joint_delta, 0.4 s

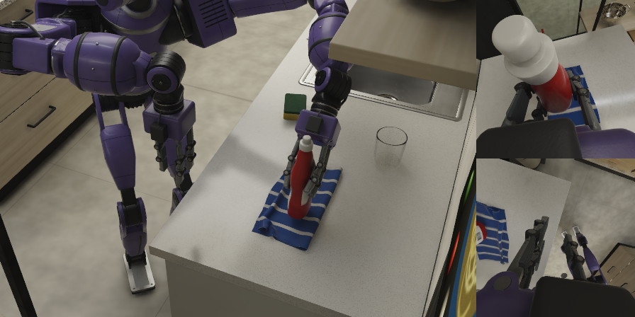R joints 141 60 -94 91 -66 87 -78, 608 -59 165, 0 0 -100, -68 -73 0, 40. L joints -42 133 62 89 145 -28 -42, 725 205 120, 53 -55 -65, -72 -69 0, 46. Torso joints 376. Camera 1619 -305 1068, -71 28 -65, 37 93 0

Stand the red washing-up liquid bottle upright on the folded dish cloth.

R500500500501501500500500 L472500508503506520481490
